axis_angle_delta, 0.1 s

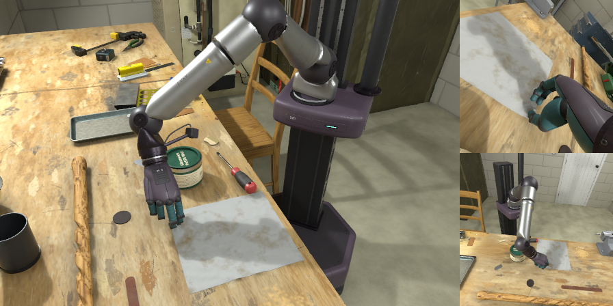R 611 -186 814, 0 0 -100, 68 73 0, 19, tips 15 31 123, 23 65 124, 6 66 124, -10 40 64, -22 39 58. Camera 1119 196 1439, -74 -34 -57, -42 91 1

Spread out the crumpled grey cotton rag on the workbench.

position: 0.0 0.0 -0.1; rotation: -0.34 0.26 -0.90 0.1; gripper: 3.1; thumb: -0.1 -1.0 0.2; index: 0.0 0.4 0.1; middle: 0.0 0.3 0.1; ring: 0.0 0.0 0.2; little: 0.0 0.0 0.2
